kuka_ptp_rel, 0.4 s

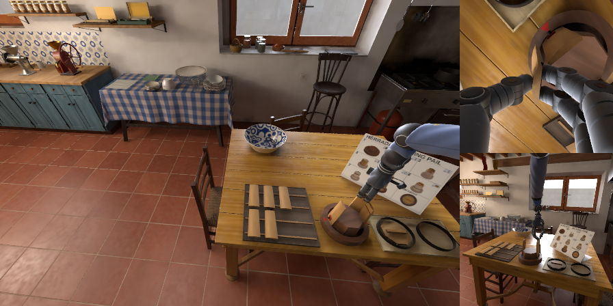R joints 97 40 -124 84 -60 4 -16, 865 -389 993, 7 -4 -100, -86 50 -8, 4, tips 0 -14 176, 15 12 178, -15 12 178. Torso joints 913. Base. Camera 137 21 1737, 70 27 -66, 35 -94 -1

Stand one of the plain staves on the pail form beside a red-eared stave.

PTP_REL {A1 -0.15, A2 0.22, A3 0.10, A4 -0.56, A5 0.12, A6 1.81, A7 -1.76}
GRIP(0.0)
